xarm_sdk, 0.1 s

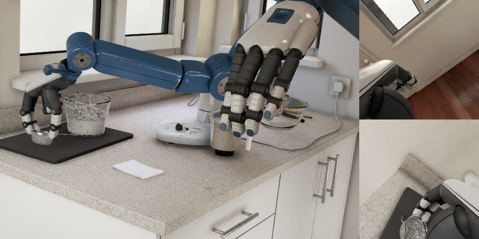R 573 -902 68, 0 1 -100, 0 -100 -1, 58, tips 22 26 176, 34 104 178, 9 106 178, -15 61 79, -31 59 72. L 827 -107 318, 0 0 -100, -100 0 0, 136, tips 21 15 175, 30 -148 177, 6 -149 178, -18 -150 173, -40 -147 146. Camera 1674 309 532, -81 -54 -24, -57 82 8
right.set_servo_cartesian([572.5, -902.4, 68.2, -179.2, 0.2, 0.0])
right.set_gripper_position(365)
right.move_thumb(21.7, 25.5, 176.4)
right.move_index(34.1, 104.3, 178.1)
right.move_middle(8.9, 106.3, 177.6)
right.move_ring(-14.5, 61.1, 79.3)
right.move_little(-31.2, 59.4, 72.4)
left.set_servo_cartesian([826.9, -106.6, 318.4, 179.9, 0.1, -90.0])
left.set_gripper_position(850)
left.move_thumb(21.3, 15.4, 175.3)
left.move_index(29.9, -148.5, 177.0)
left.move_middle(5.7, -149.0, 177.9)
left.move_ring(-17.8, -150.0, 172.6)
left.move_little(-39.9, -147.0, 145.9)

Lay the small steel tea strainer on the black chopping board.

right.set_servo_cartesian([572.1, -902.3, 56.3, -179.8, 0.1, -0.1])
right.set_gripper_position(274)
right.move_thumb(21.8, 37.5, 174.5)
right.move_index(32.7, 98.8, 176.6)
right.move_middle(8.8, 99.2, 175.9)
right.move_ring(-14.9, 61.7, 78.8)
right.move_little(-30.5, 59.3, 72.5)
left.set_servo_cartesian([827.0, -106.4, 318.3, 179.9, 0.1, -90.1])
